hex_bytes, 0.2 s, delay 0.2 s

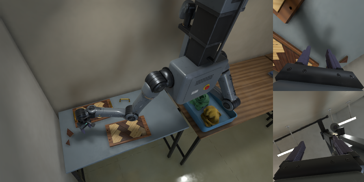R 479 762 1075, -20 -98 8, -83 12 -54, 94. L -350 1226 667, 1 100 0, -59 1 -81, 52. Camera 1305, 3 75 66, 100 -4 0

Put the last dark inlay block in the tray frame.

80080080080080080000066D935708800800800723
